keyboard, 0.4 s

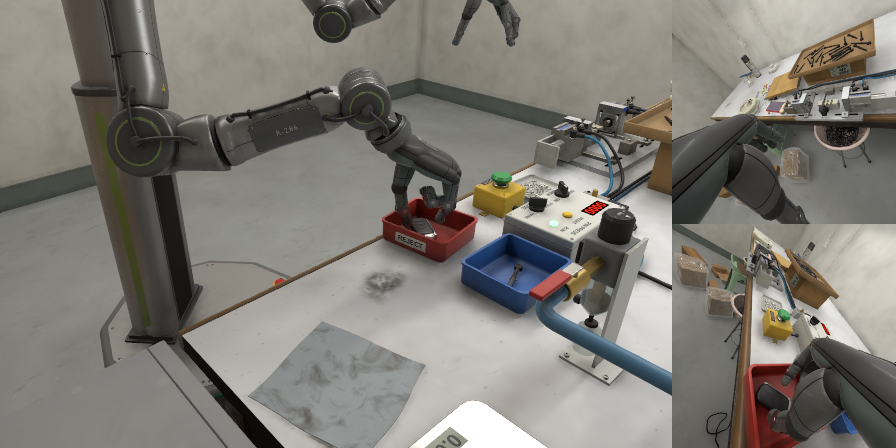R 146 447 815, 0 100 0, 98 0 18, 24, tips 18 27 148, 18 85 150, 8 51 88, -12 48 78, -26 47 71. L 371 272 1419, 0 100 0, -100 0 8, 114, tips 18 13 147, 25 -124 148, 5 -124 149, -15 -125 145, -33 -123 122. Camera 487, -1 49 87, 100 1 0

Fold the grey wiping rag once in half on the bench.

R> r40 x1 L> r40
